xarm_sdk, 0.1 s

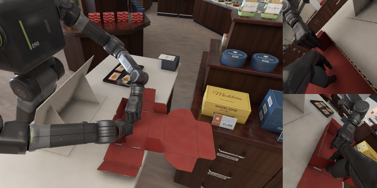R 449 -126 846, 4 9 -99, 2 100 10, 0, tips 14 41 124, 17 53 125, 6 45 63, -10 43 56, -22 42 51. L 453 1 820, 9 -11 -99, 2 99 -11, 10, tips 16 -29 125, 15 -64 125, 6 -44 74, -10 -41 66, -21 -39 60. Base. Camera 667 -560 1470, -22 75 -62, 96 29 1
right.set_servo_cartesian([449.2, -126.1, 845.8, 174.5, 2.2, 178.6])
right.set_gripper_position(0)
right.move_thumb(14.1, 41.0, 123.7)
right.move_index(17.2, 53.4, 125.4)
right.move_middle(6.4, 44.7, 62.8)
right.move_ring(-9.7, 42.6, 56.0)
right.move_little(-22.1, 41.6, 50.8)
left.set_servo_cartesian([453.5, 0.9, 820.3, -173.8, 5.6, 179.3])
left.set_gripper_position(85)
left.move_thumb(16.2, -29.0, 124.5)
left.move_index(15.4, -63.8, 125.3)
left.move_middle(6.1, -43.6, 74.4)
left.move_ring(-9.9, -40.5, 65.7)
left.move_little(-21.1, -39.1, 59.8)
base.move(0.0, 0.0, 0.0)

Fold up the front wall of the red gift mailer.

right.set_servo_cartesian([445.8, -128.4, 837.5, 174.9, 1.8, 178.7])
right.move_thumb(21.1, 50.0, 120.7)
right.move_index(18.3, 43.4, 121.1)
right.move_middle(6.4, 44.8, 62.7)
right.move_ring(-9.8, 42.8, 55.9)
right.move_little(-21.5, 40.8, 51.4)
left.set_servo_cartesian([448.9, 4.0, 810.4, -174.0, 4.9, 179.3])
left.set_gripper_position(184)
left.move_thumb(23.6, -18.5, 126.6)
left.move_index(15.2, -64.2, 125.3)
left.move_middle(6.0, -43.5, 74.1)
left.move_little(-20.8, -39.1, 59.9)
base.move(0.0, -0.1, 0.0)
